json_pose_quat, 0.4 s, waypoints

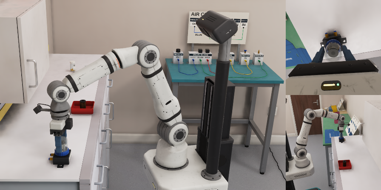R 557 122 67, 0 0 -100, -33 -94 0, 58. Camera 611 1516 825, -24 -90 -37, -97 25 3
{"arm": {"position": [0.557, 0.122, 0.067], "rotation": [0.002, -0.986, 0.170, 0.001], "gripper": 0.058}}

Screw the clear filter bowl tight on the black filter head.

{"arm": {"position": [0.557, 0.122, 0.068], "rotation": [0.001, -1.000, -0.006, 0.002], "gripper": 0.037}}
